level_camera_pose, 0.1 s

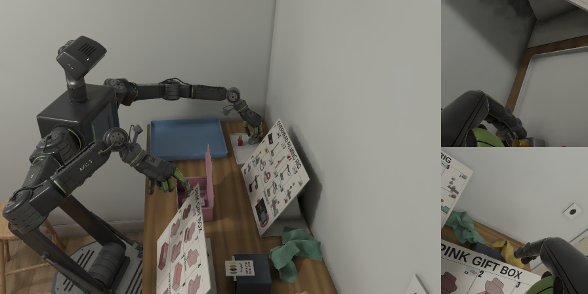R -132 810 964, 20 98 -4, 96 -21 -20, 96, tips 15 -12 123, 23 106 124, 6 106 125, -10 40 66, -21 39 60. L 183 1089 1731, 10 98 15, -84 0 54, 10, tips 15 -33 125, 24 -58 126, 6 -57 126, -10 -40 66, -21 -39 60. Base. Camera 1142, 1 56 83, 100 -3 0
R467702491520598496596479480096t500500500i500500500m500500500r500500500l500500500 L546772683510598515416500554010t500500500i500500500m500500500r500500500l500500500 B500500500

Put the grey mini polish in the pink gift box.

Ri499500500m499500500 L546770683510598515416500554000t500501500i500499499m500505500
